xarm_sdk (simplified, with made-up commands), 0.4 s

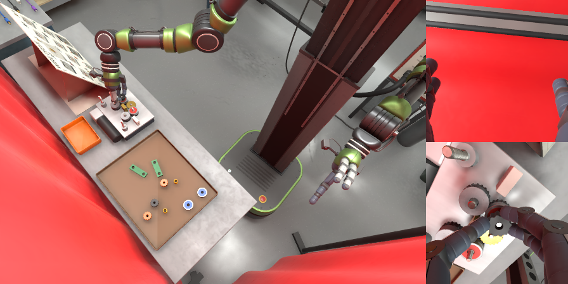R 454 -575 941, 0 -1 -100, -81 -59 0, 15, tips 0 -16 144, 12 12 146, -12 19 146. L 360 212 1216, 100 0 7, 7 0 -100, 126, tips 0 75 145, 12 -74 147, -12 -74 147. Base. Camera 715 82 1857, -36 -24 -90, -67 74 7
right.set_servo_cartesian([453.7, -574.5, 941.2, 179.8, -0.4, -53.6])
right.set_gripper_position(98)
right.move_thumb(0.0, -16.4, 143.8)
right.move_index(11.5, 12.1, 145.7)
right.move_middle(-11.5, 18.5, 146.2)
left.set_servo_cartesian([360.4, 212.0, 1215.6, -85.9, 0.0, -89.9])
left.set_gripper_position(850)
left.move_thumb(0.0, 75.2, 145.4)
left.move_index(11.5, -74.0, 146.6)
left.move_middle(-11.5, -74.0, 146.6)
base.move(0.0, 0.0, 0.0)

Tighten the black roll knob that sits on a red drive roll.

right.set_servo_cartesian([451.6, -570.6, 942.1, 180.1, 0.0, -79.8])
right.set_gripper_position(3)
right.move_thumb(0.0, 6.7, 132.3)
right.move_index(11.5, -4.2, 138.1)
right.move_middle(-11.5, -4.9, 136.1)
left.set_servo_cartesian([359.7, 213.0, 1215.6, -85.8, -0.1, -89.9])
left.move_index(11.5, -74.1, 146.5)
left.move_middle(-11.5, -74.1, 146.5)
base.move(0.1, 0.0, 0.0)
